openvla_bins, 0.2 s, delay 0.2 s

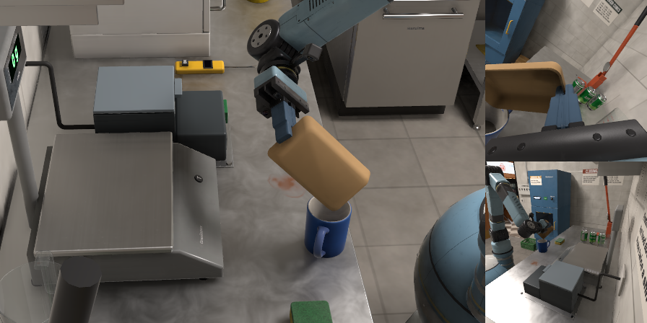R 72 -43 1275, 5 76 -65, -65 -47 -59, 2. Camera 1032, 3 -77 -64

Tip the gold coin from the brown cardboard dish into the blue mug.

128 129 128 128 128 128 1
